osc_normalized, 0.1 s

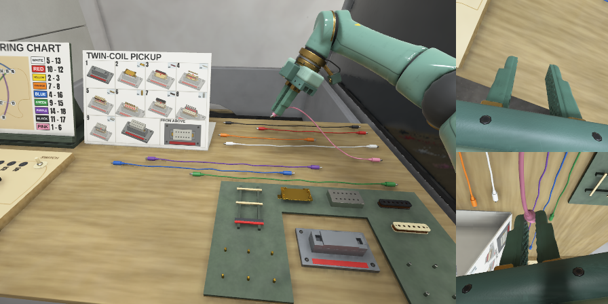R 588 -434 163, 16 45 -88, -97 25 -5, 10. L 540 153 225, 52 -24 -82, -42 -91 0, 33. Base. Head -30 36. Camera 180 -44 420, 70 -40 -59, -50 -87 0

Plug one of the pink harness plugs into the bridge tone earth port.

[-0.028, -0.027, 0.070, -0.077, 0.009, 0.076, 1.00, 0.000, 0.000, 0.000, 0.000, 0.000, 0.000, 0.39, 0.000, 0.000, 0.000, 0.000, 0.000]
